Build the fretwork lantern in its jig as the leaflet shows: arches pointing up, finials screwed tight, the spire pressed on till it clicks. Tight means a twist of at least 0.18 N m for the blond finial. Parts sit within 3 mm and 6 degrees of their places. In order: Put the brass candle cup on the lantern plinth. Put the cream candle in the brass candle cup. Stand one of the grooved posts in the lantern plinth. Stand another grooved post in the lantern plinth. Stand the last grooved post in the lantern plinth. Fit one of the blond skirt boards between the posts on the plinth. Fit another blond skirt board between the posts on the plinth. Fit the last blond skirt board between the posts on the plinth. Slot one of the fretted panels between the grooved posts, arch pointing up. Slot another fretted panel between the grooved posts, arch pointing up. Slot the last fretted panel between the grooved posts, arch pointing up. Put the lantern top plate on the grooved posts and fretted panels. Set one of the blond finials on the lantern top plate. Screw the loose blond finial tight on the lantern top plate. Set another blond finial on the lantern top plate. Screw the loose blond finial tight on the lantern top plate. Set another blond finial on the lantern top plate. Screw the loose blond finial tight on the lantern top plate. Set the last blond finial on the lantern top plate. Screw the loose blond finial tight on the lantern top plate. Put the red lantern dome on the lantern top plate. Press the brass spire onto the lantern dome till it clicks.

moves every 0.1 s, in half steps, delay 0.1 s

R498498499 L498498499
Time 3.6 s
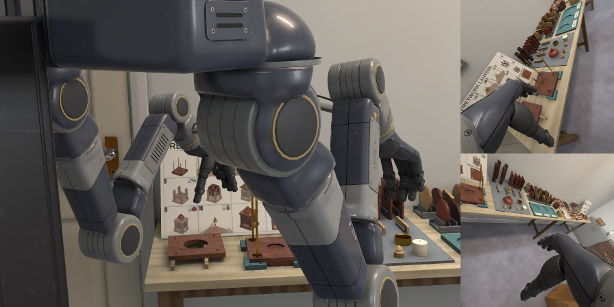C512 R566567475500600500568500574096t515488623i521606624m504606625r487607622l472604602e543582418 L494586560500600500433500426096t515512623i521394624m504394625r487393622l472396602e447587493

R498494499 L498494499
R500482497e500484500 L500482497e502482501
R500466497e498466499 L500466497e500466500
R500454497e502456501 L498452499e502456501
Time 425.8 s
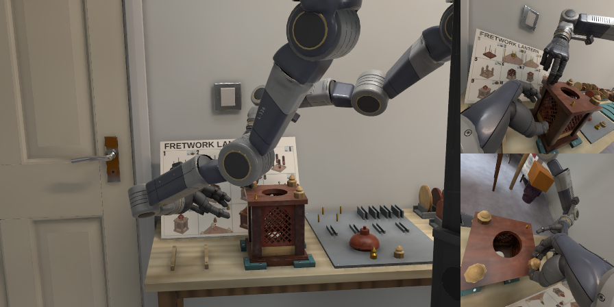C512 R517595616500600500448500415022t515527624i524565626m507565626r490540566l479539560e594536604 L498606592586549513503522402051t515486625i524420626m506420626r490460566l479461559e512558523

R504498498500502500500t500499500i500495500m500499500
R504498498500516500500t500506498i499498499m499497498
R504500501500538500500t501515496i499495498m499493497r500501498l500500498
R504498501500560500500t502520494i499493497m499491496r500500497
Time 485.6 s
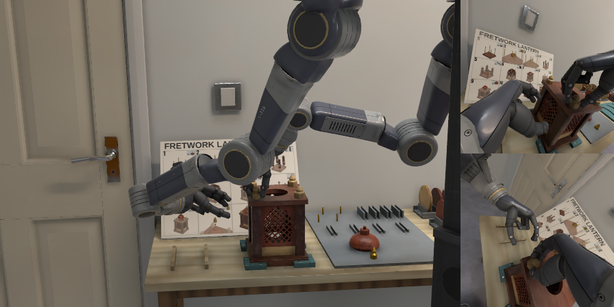C512 R519594589500600499438500578017t513529625i525562626m506561625r490543556l478542551e610562580 L498605592586549513503522402051t515486625i524420626m506420626r490460566l479461559e512558523

R500498497501584498500
R498498499501582498500
R498500499501582498500
R498500499500582500500t507523492m500492496
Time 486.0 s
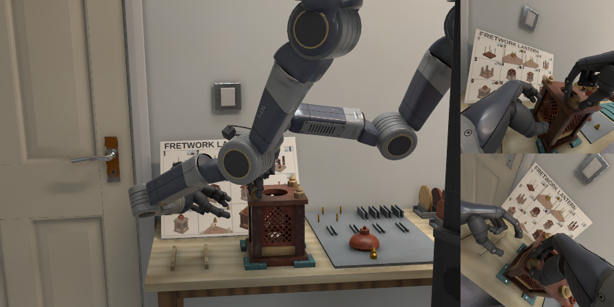C512 R518594589499600500495500600017t513529625i525561626m506561625r490543556l478542551e595556575 L498605592586549513503522402051t515486625i524420626m506420626r490460566l479461559e512558523

R498498499498582499500
R498498499498574499500
R498498499498564499500
R500498500498540499500
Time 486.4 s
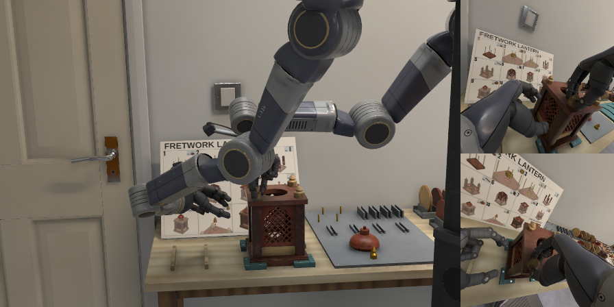C512 R518594589499600500550500587017t513529624i525561626m506561625r490543556l478542551e582547570 L498605592586549514503522402051t515486625i524420626m506420626r490460566l479461559e511558523

hold
R500498500500502500500
hold
Rt509524492
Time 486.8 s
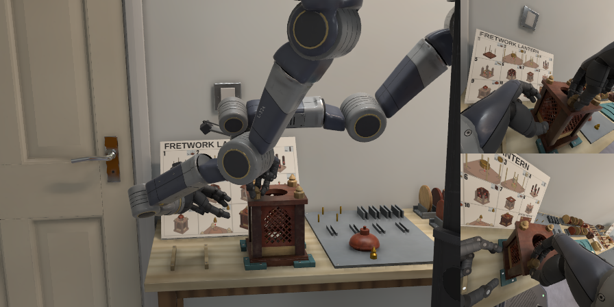C512 R518594589499600500560500580017t513529624i525561626m506561625r490543556l478542551e580546569 L498605592586549514503522402051t515486625i524420626m506420626r490460566l479461559e512558523

R502500501500500500500
hold
hold
hold
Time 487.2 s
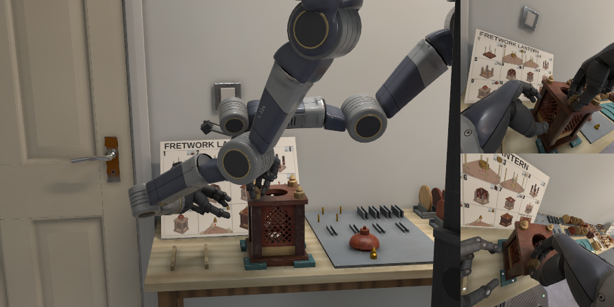C512 R519594589499600501560500580017t514529625i525561626m506560625r490543556l478542551e580546569 L498605592586549514503522402051t515486625i524420626m506420626r490460566l479461559e511558523

Rt508523493m500493497
R500500500t504511497i498494498m500497498
R498500499498494499500t500499500i500501500m500501500
R497500500498470499500t500498500i500502500m500502500
R500500500498442499500t500497500i500502500m500502500
R503500497500416497500t501497500i500503500m500503500
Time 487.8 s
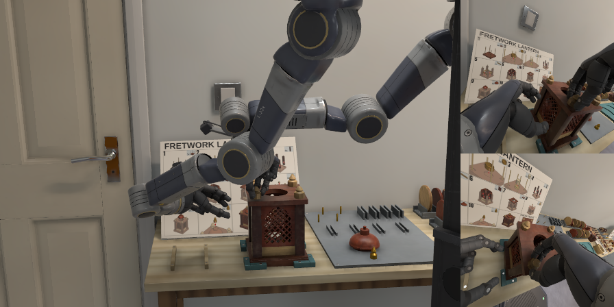C512 R518594589499600500548500588022t513526625i524563626m506563625r490543556l478542551e585550571 L498606593586549513503522402051t515486625i524420626m506420626r490460566l479461559e512558523

R504498495500398500500t501493500i500509500m500508500r500499502l500499502
R505498497500390500500t501496500m500508500r500499504l500499503
R505498497500390500500i500505499m500505500r500497505l501498506
R504500498500390500500t501501500r500499506l500499504e588532522
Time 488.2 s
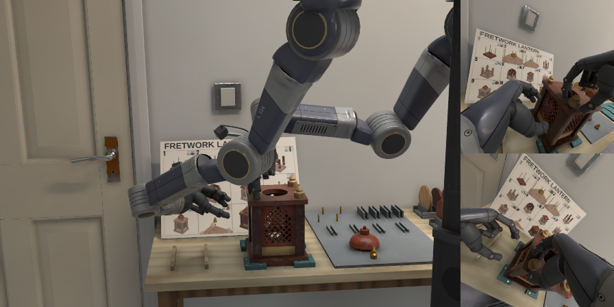C512 R518595589500600500474501596035t514521625i524571626m506571625r490542559l478541553e604561577 L498605592586549514503522402051t515486625i524420626m506420626r490460566l479461559e512558523

R501500498500390500500i499500500l500500502
R501498498499392502500r500500504l500500502
R503498500499394502500r500500502
R504498501500396503500r500500502e527492536
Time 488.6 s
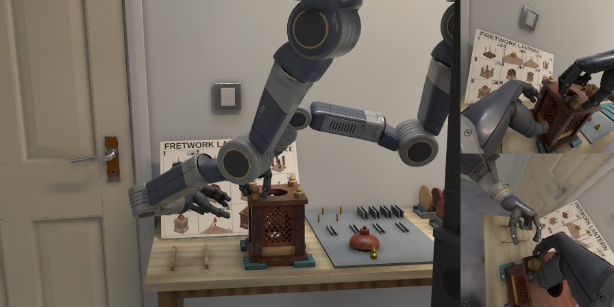C512 R518594588501600500412501547035t515522625i523572626m506572625r490540565l478540557e618565580 L498606592586549514503522402051t515486625i524420626m506420626r490460566l479461559e511558523

R502500501499396502500r500500501l501500501
R503500503500394500500
R503498503498390499500
R502498501497390500500l500499501
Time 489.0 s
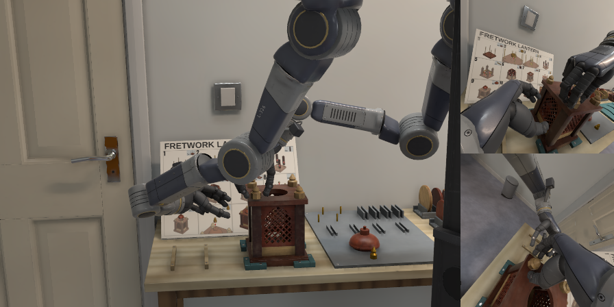C512 R519595589500600501405501470034t515522625i523572626m506572625r490540566l479540558e616558593 L498606592586549514503522402051t515486625i524420626m506420626r490460566l479461559e511558523

R501496498497390500500
R503496497498388499500
R501496498498390499500
R500494497497404500500
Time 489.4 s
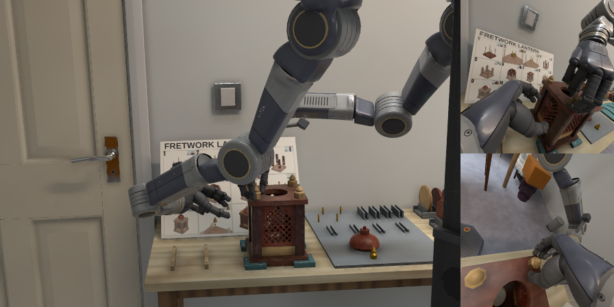C512 R519595589500600501458501409034t515522625i523572626m506572625r490540566l479539559e598543601 L498606593586549513503522402051t515486625i524420626m506420626r490460566l479461559e512558523

R501494496497422500500
R503496497500452500500
R504496498500482500500
hold
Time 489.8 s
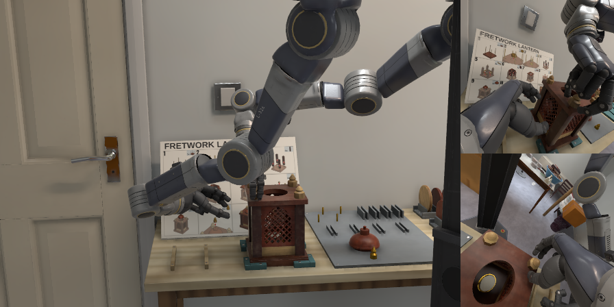C512 R518594588500600500505500400034t515522625i523572626m506572625r490540566l479539559e586534598 L498606592586549513503522402051t515486625i524420626m506420626r490460566l479461559e512558523

R506498502500500500500
hold
Rt500503500i500496500m501498501
R503498497t500506500i500494500m501496501
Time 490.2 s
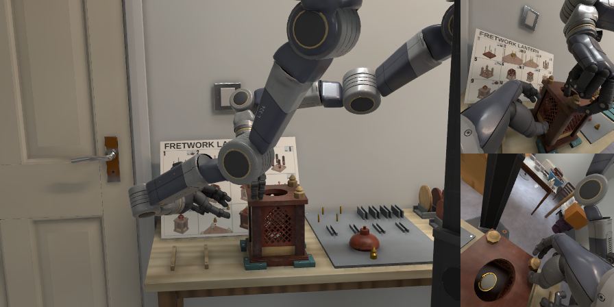C512 R518594589500600500506500400034t515522625i523572626m506572625r490540566l479539559e586534598 L498606593586549513503522402051t515486625i524420626m506420626r490460566l479461559e512558523

Ri500494500m500495500
Rt500505500i500494500m500494500
Rt500500499i500494500m500494500
Ri500494500m500494500
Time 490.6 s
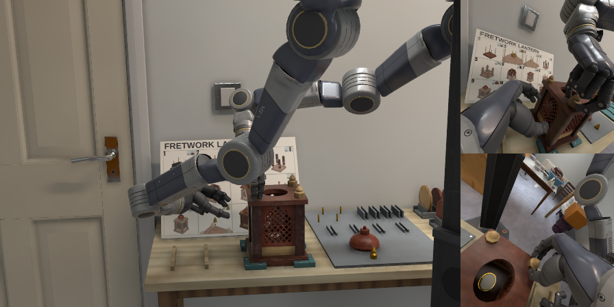C512 R518594589500600500506500400022t515527625i523564626m506565626r490540566l479539559e586534598 L498606592586549514503522402051t515486625i524420626m506420626r490460566l479461559e512558523

R504500498500502500500i500499499m500497499
R504500501500520500500t501509498i500496498m500497498r500500499
R504500501500542500500t502518496i499493497m499495497r500500497l500500498
R504500501500562500500t502523494i498489497m499490496l501500497
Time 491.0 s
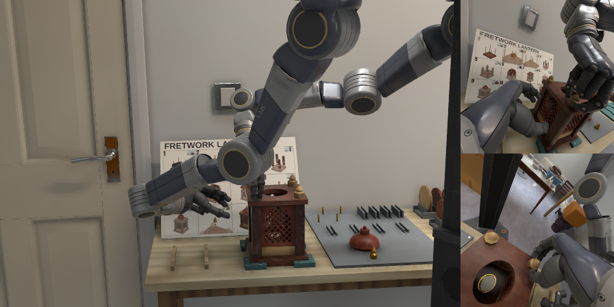C512 R518595589500600500495500400020t515528624i524562625m507563625r490540566l479539559e591538600 L498606592586549514503522402051t515486625i524420626m506420626r490460566l479461559e512558523

R503498500500576500500i498489497m499489496r500500497e578554510
R503498500502582501500r500500497l501501497
R500500500502582501500t502519494i498488496m500489495r500500497
R500500500499582502500r500500497l500500498
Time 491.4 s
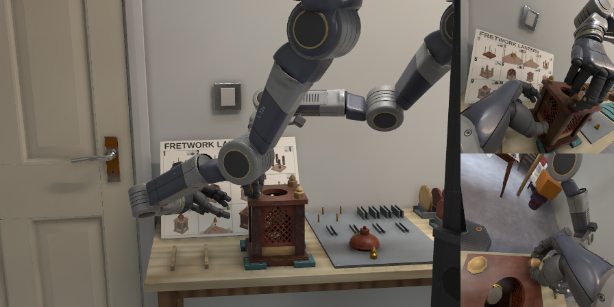C512 R519594589500600501442501418018t515530624i524562626m506564626r490540561l479540555e608550599 L498606592586549513503522402051t515486625i524420626m506420626r490460566l479461559e512558523

R500500500499582502500r500500497l500500498
R502500501500582500500
R502500501500582500500i498489496r500501498l500501498
R501500498500582500500
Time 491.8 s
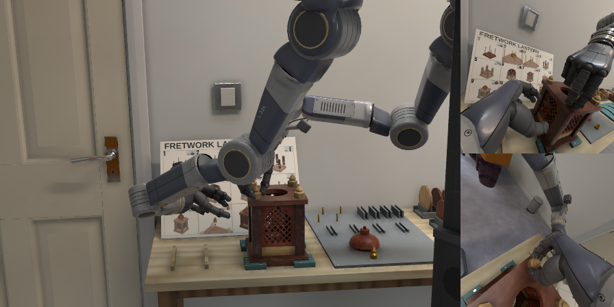C512 R518595589500600500406500467018t515530624i524562626m507563625r490540558l479540553e618560591 L498605592586549514503522402051t515486625i524420626m506420626r490460566l479461559e512558523

R503500500500582500500
R503500500500582500500r499501499l500501499
R503498500501584498500
R503498500501584498500
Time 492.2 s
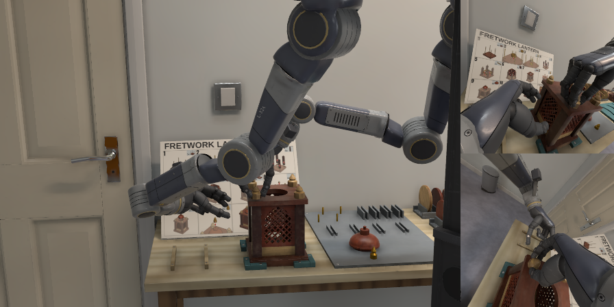C512 R518594588500600499404500527017t514530624i524561625m507563625r490541557l478541551e619564582 L498606592586549513503522402051t515486625i524420626m506420626r490460566l479461559e512558523

R503500500500582500500t503520494r500501499e464494490
R503500500500582500500
R503498500501582498500
R503498500501584498500
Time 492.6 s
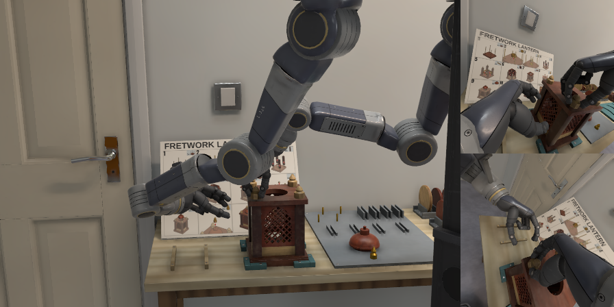C512 R518594588500600499438501578017t515529624i524561625m507563625r490542556l478541551e609562579 L498606592586549513503522402051t515486625i524420626m506420626r490460566l479461559e512558523

R503500500502584501500
R503500500502582501500
R503500500500582500500
R503500500500582500500
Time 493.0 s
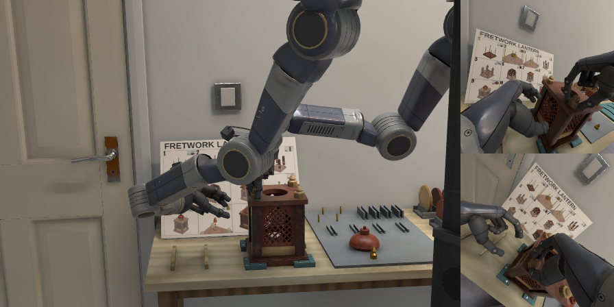C512 R518595589500600500495500600017t515529624i524561625m507563625r490542556l478541551e594556575 L498606592586549513503522402051t515486625i524420626m506420626r490460566l479461559e512558523

R503500500500580500500
R504500498500572500500
R504498498500562500500
R504498498500540500500
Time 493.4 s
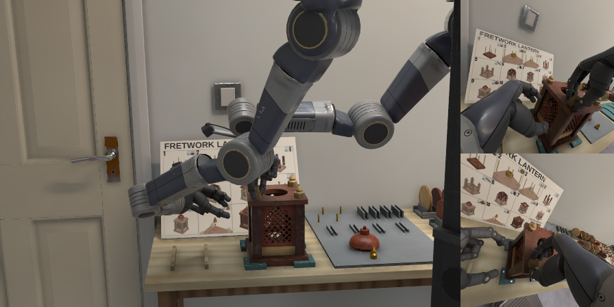C512 R518595589500600500550500587017t514529624i524561625m507563625r490542556l478541551e581547569 L498606592586549513503522402051t515486625i524420626m506420626r490460566l479461559e512558523

hold
hold
R504500498t503517494i498491497m499491496
R504500498499494502500t501507498i499496499m500496499
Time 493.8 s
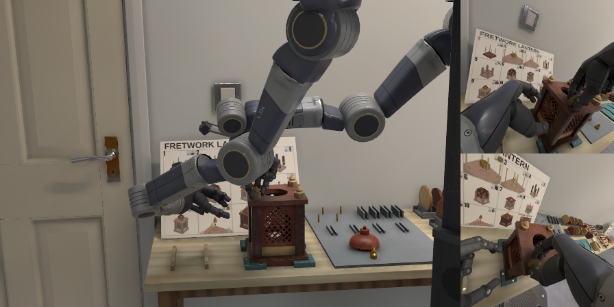C512 R518595589500600500560500580017t515529624i524561625m507563625r490542556l478541551e580546568 L498606593586549513503522402051t515486625i524420626m506420626r490460566l479461559e512558523

R504500498499470502500t500499500i500501500m500501500
R504500498500442500500t499498500i500502500m500502500e545536527
R504500501500416500500t499497500i500502500m500503500
R503500500500396500500t499496500i500503500m500504500
